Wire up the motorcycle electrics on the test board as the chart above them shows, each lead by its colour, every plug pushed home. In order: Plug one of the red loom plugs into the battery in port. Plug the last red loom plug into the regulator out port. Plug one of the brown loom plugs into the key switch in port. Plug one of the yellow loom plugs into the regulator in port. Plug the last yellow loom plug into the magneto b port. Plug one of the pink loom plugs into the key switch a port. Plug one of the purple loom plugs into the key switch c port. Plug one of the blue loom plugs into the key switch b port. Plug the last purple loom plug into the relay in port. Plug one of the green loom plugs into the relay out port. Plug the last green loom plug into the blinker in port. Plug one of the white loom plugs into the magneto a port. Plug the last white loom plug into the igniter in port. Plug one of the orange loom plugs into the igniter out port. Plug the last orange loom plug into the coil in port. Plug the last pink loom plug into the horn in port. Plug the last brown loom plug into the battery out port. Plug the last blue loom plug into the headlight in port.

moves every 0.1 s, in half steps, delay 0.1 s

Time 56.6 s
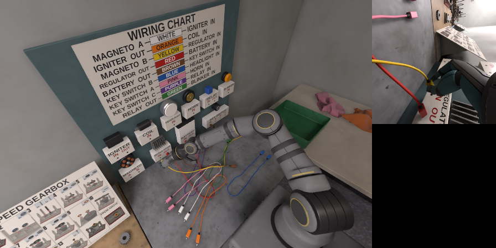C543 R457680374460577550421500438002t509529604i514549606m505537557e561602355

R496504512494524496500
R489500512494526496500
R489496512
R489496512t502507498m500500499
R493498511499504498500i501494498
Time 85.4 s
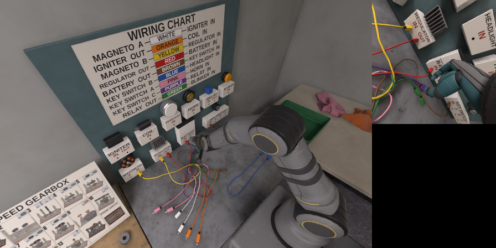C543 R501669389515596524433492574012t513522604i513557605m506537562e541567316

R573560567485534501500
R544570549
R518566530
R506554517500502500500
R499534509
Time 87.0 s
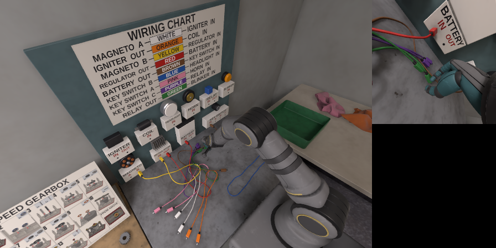C543 R515691403518598510452500588002t513529603i514550604m506537561e538582333

R485506526i498509503
R493512517
R499518509
R499520504i500501500
R501516502
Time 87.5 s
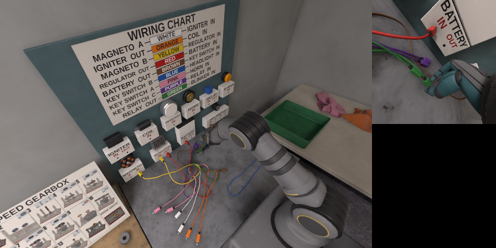C543 R512693408518598510452500588009t513524604i513555605m506537563e536586334

R500510500
hold
hold
hold
Rt500502500i500498500
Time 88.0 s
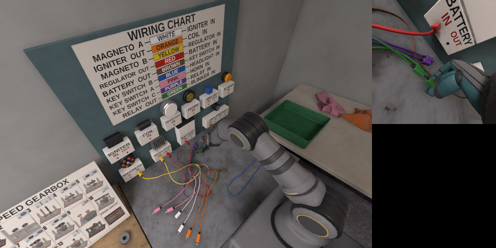C543 R512695408518598510452500588009t513524604i513555605m506537563e536587335

Rt499504500i500495500
hold
Rt500503500i501495500
Rt500503500
Rt501504499i501494498
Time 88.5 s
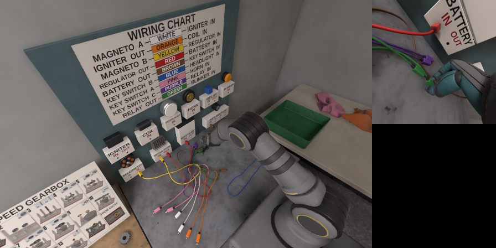C543 R512695408518598510452500588004t512527604i513551606m506537563e536587335

Rt502516495i503483494m500500497
Rt503526489i505474487
Rt503527488i505473486
Ri504475486m500500497
R502498499t503524489i504476488
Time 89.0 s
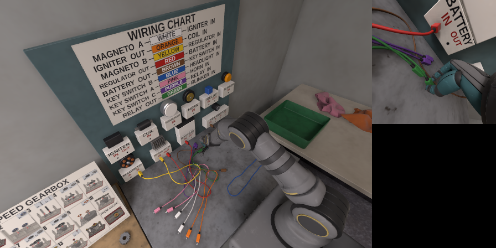C543 R512695408518598510452500588001t512528604i514548605m506537560e536587335

R508490493t503523491i504478490m500500497
R518478485t503521492i504480491m500500497
R537466471501502497500t503518493i503481492
R556460458t503516494i503483493m500500498
R582462441504502492500t503514496i503485495m500500498
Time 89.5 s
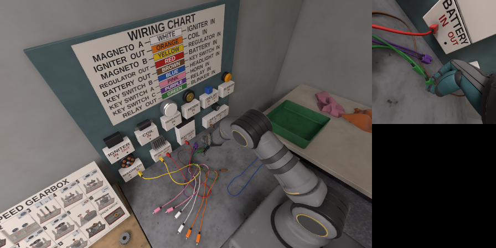C543 R515692406518598510452500588001t512529604i513548605m506537556e538584334

R605470429505500490500t502512496i502487495m500500498
R619482421508500485500t502511497i502488496m500500498
R623494419508500485500t501510497i501490496m500501498e554454484
R607516429506500485500t501509498i501491497e538478500
R586538442505500490500t501508498i501492497
